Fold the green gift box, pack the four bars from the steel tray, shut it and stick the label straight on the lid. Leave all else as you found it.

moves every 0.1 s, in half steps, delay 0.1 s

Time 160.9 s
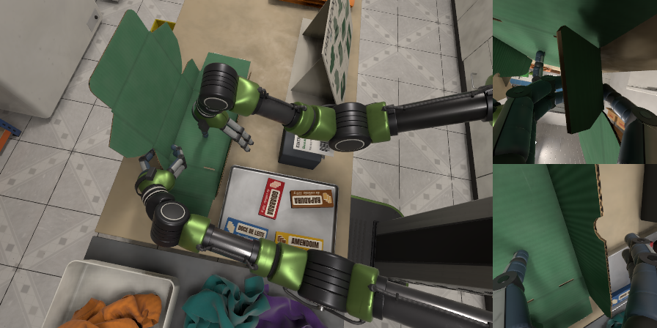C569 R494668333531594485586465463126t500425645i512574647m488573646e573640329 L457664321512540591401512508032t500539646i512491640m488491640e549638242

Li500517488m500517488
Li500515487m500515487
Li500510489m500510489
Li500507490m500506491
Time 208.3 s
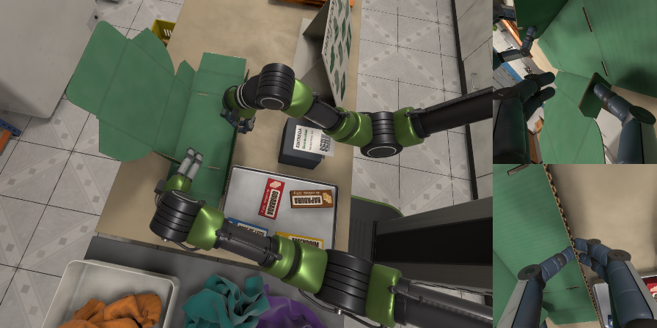C569 R503665343495600501594505465000t500494644i512506646m488510646e599649329 L470658310507552585443572461053t500536646i512465646m488465647e556631241

L575462464497478479500
L576462463499478477500
L576462463499478477500
L580470470500478476500
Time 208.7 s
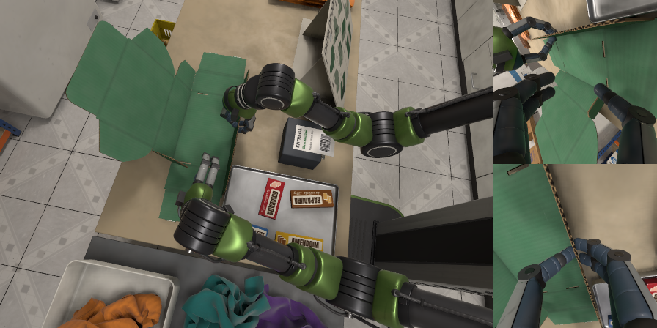C569 R503665343495600501594505465000t500494644i512506646m488510646e599649329 L483651303501553585459578453053t500535646i512465646m488465647e564640238

L585482482500478476500
L590488491500476476500
L586494492500478476500
L558518500501484480500
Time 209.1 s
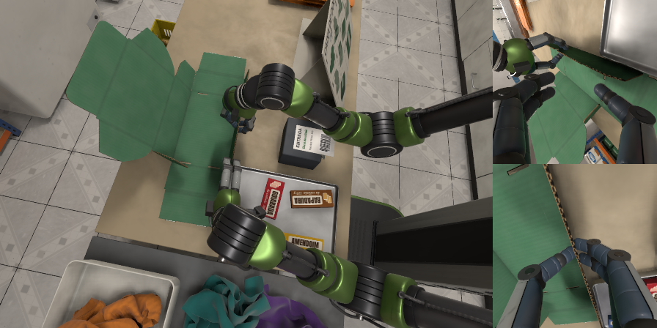C569 R503665343495600501594505465000t500494644i512506646m488510646e599649329 L498648299496553585478582448053t500535646i512465646m488465647e573647236

L525546507502490487500
L502566511501494492500
L494568508500496494500
L494546505500496497500
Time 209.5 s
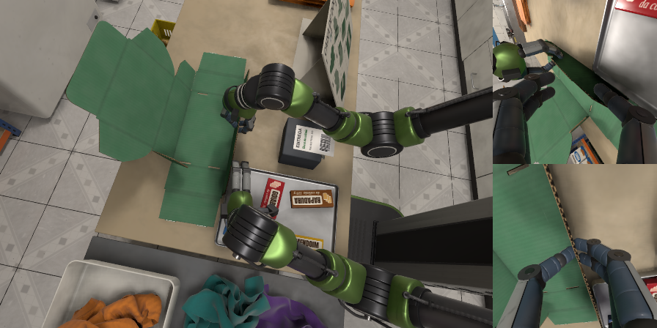C569 R503665343495600501594505465000t500494644i512506646m488510646e599649329 L503656300494553585489584447053t500535646i512465646m488465647e579651234

hold
Rt500518491m500476487 L500506500
hold
hold
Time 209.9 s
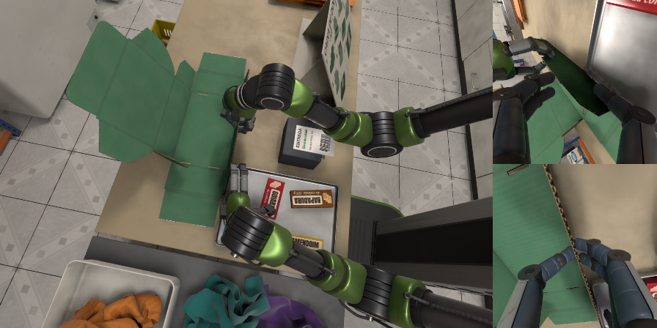C569 R503665343495600501594505465000t500494644i512506646m488510646e599649329 L502660301493553585490584447053t500535646i512465646m488465647e580652234

L492498499499502498500
L482498500500502497500
L472496501499504496500
L467496502500504494500
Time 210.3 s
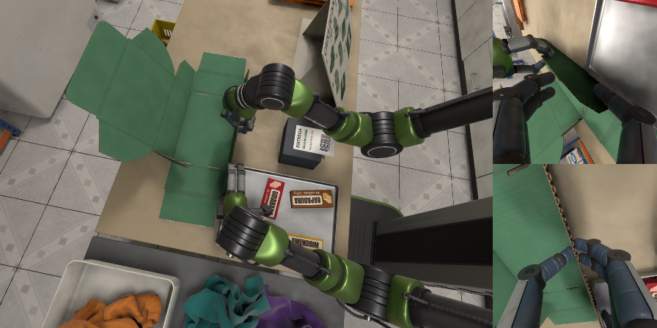C569 R503665343495600501594505465000t500494644i512506646m488510646e599649329 L500660301495553585491584447053t500535646i512465646m488465647e579651234

L464494504500506494500
L463494506
L465496512499506496500
L468498515499506496500t500500499
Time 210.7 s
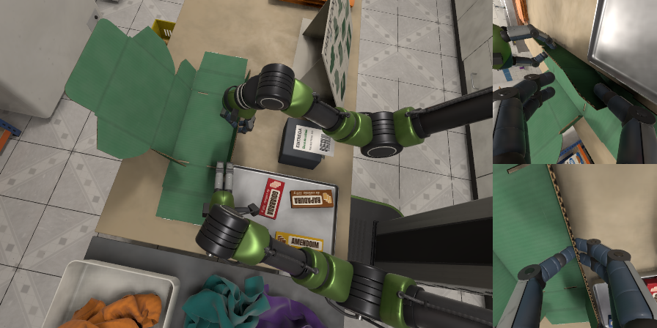C569 R502665343495600501594505465000t500494644i512506646m488510646e599649329 L493660302499553585492585447053t500535646i512465646m488465647e572646236

L469498519500506494500
L471498522500506494500
L476500524500508494500
L481502527499510496500t500501500
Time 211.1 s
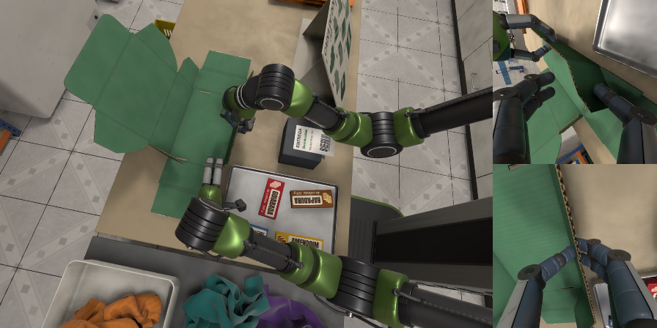C569 R502665343495600502593505465000t500494644i512506646m488509645e599649329 L488660305505553585493585448053t500535645i512465646m488465647e565640238

L481504530499510496500
L483502533499510496500
L488500535500512497500t500500501
L495498536500512500500
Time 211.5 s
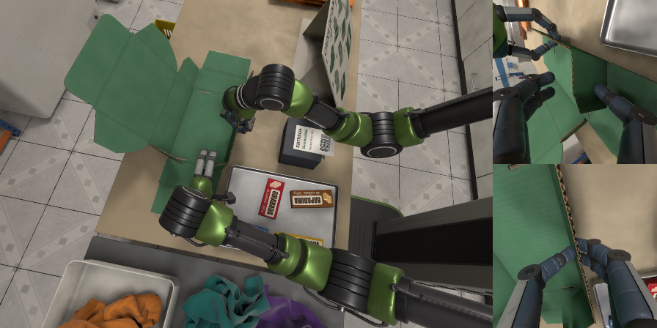C569 R502665343495600502593505465000t500494644i512506646m488509645e599649329 L484660310512553584492585448054t500536645i512465646m488465647e559633242

L497498537500514500500
L500498537500512500500
L504498536500512500500
L510500533498512501500
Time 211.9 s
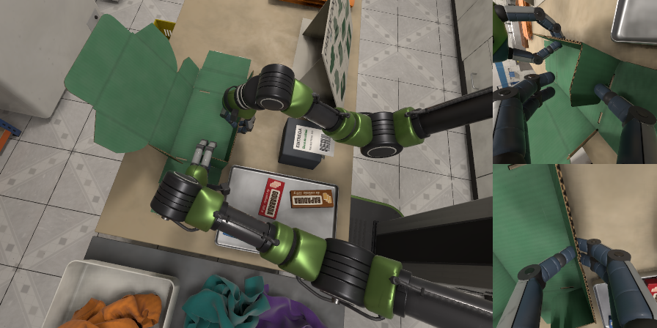C569 R502665343495600502593505465000t500494644i512506646m488509645e599649329 L483660317520553583488585449054t500536646i512465646m488465647e554627246

L513500531498512501500
L515500529501510502500
L518502530501510502500
L521502527500510500500
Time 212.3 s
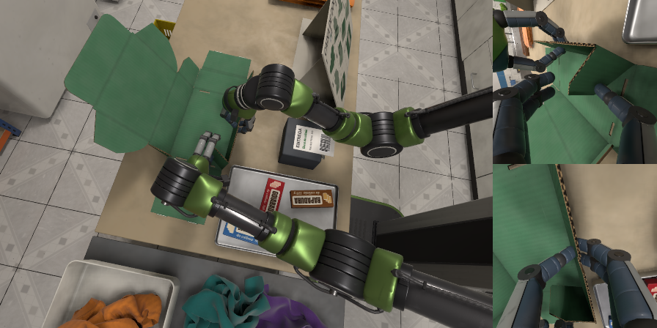C569 R502665343495600502593505465000t500494644i512506646m488509645e599649329 L486660322525553581484585450054t500536646i512465646m488465647e553623250

L524504527500512500500
L524504524500510500500
L517504517500508500500t500499499
L509500508
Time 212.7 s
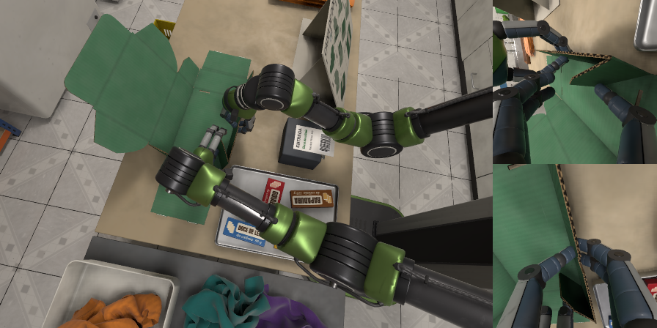C569 R502665343495600502593505465000t500494644i512506646m488509645e599649329 L489661327531553579481585451054t500536646i512465646m488465647e553621252

hold
Lt500499500
hold
L500498497500498500500
L488494489500494500500
L475492480500488500500
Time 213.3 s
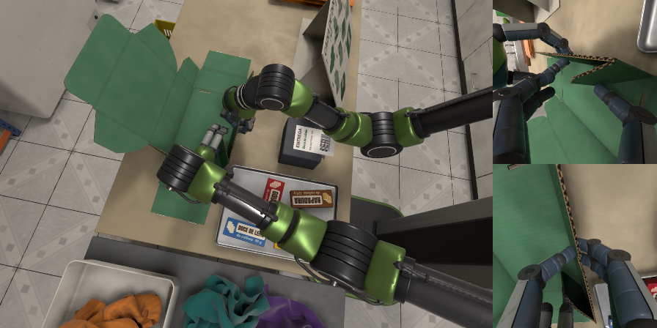C569 R502665343495600502593505465000t500494644i512506646m488509645e599649329 L490661328531553579480585451053t500535645i512465646m488465647e553621253

L465488472500484500500
L465488469500484500500
L474490464500484500500
L484494461500486500500t500500501
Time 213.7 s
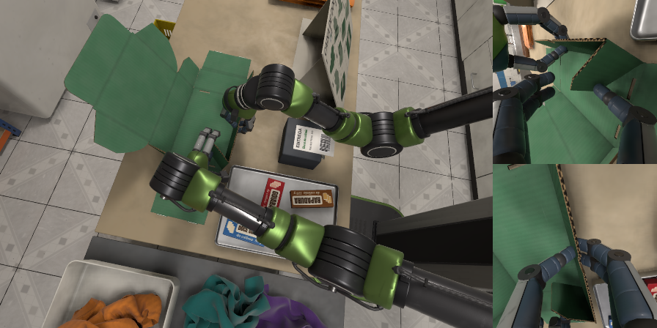C569 R502665343495600502593505465000t500494644i512506646m488509645e599649329 L484660324525553581484585449053t500535645i512465646m488465647e551620251

L492498457498486501500t500501500
L497500457498488501500
L496500456498488501500
L496500456497488500500
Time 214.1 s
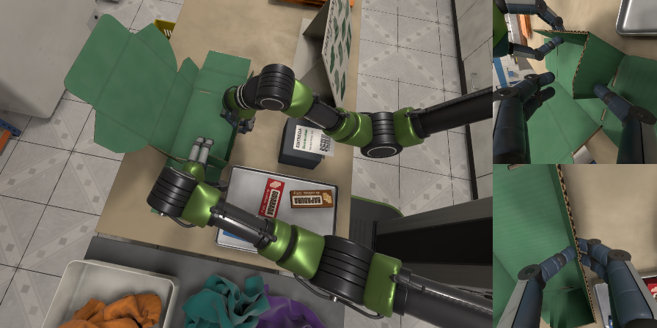C569 R502665343495600502593505465000t500494644i512506646m488509645e599649329 L481659316517554583488584448053t500535645i512465646m488465647e553625246

R503502500 L494496450497488500500
R503498500 L490492443497490500500
R500496500 L486492438497490500500
R500492500 L486492438497490500500
